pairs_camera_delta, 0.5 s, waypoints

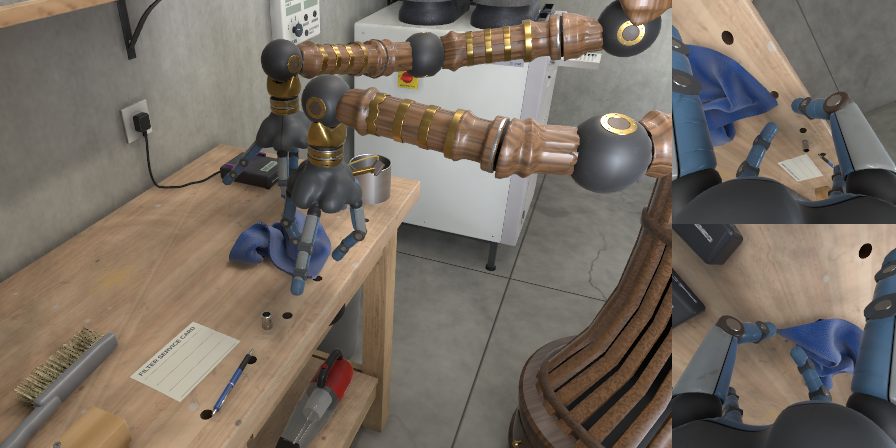R -102 -82 1265, 2 85 52, -10 52 -85, 37, tips 0 -29 178, 142 0 161, 0 28 178, -142 0 161. L -26 46 1042, -4 85 52, 96 17 -20, 36, tips 0 29 179, 145 0 159, 0 -27 178, -145 0 158. Camera 820, -2 -85 -52

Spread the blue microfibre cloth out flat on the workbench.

R: position x=-5 y=+36 z=+6 rotation rx=-0.2 ry=-13.8 rz=-8.4 grip=+3 thumb thumb_x=+0 thumb_y=-1 thumb_z=+0 index index_x=+4 index_y=+0 index_z=-4 middle middle_x=+0 middle_y=+2 middle_z=+1 ring ring_x=-4 ring_y=+0 ring_z=-3 | L: position x=-22 y=+15 z=+50 rotation rx=-1.3 ry=+19.4 rz=+12.6 grip=+3 thumb thumb_x=+0 thumb_y=+1 thumb_z=+0 index index_x=+2 index_y=+0 index_z=-1 middle middle_x=+0 middle_y=-2 middle_z=+1 ring ring_x=-1 ring_y=+0 ring_z=-1
